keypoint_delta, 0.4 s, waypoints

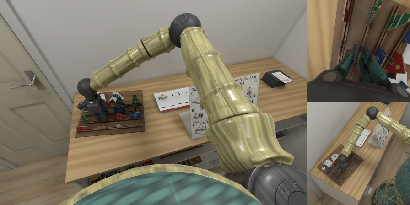R -307 681 489, 0 100 0, -11 0 99, 17. Base. Head -24 49. Camera 741, 0 75 66, 100 0 0

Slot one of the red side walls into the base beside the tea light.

R501507500499500500499500500
